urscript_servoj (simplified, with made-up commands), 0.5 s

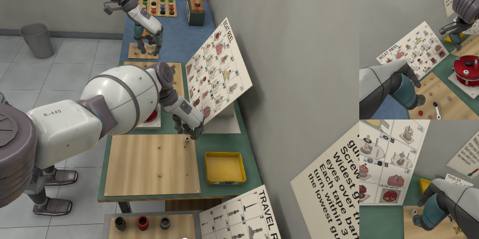R joints 83 32 -102 89 37 -75 104, 758 -135 56, 1 0 -100, 86 -51 1, 15, tips 21 33 153, 23 84 155, 9 55 93. L joints 95 58 -108 119 41 -53 69, 623 194 171, 0 -1 -100, -98 20 0, 12, tips 22 -35 153, 23 -81 155, 9 -54 93. Torso joints 559. Base. Camera 643 -603 728, 11 62 -78, 99 -7 8
right: servoj([1.4427, 0.5604, -1.7772, 1.5531, 0.6417, -1.3073, 1.8146])
right: rq_move(222)
right: set_thumb([0.021, 0.033, 0.153])
right: set_index([0.023, 0.084, 0.155])
right: set_middle([0.009, 0.055, 0.093])
left: servoj([1.6575, 1.0056, -1.8875, 2.0691, 0.7234, -0.9226, 1.2025])
left: rq_move(229)
left: set_thumb([0.022, -0.035, 0.153])
left: set_index([0.023, -0.081, 0.155])
left: set_middle([0.009, -0.054, 0.093])
set_torso([0.559])
set_base([0.000, 0.000, 0.0000])

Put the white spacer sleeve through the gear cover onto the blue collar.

right: rq_move(221)
right: set_middle([0.008, 0.054, 0.093])
left: servoj([1.6457, 1.0246, -1.8771, 2.0786, 0.6755, -1.0414, 1.3663])
left: set_thumb([0.022, -0.035, 0.154])
left: set_middle([0.009, -0.054, 0.092])
set_base([0.000, 0.000, 0.0002])
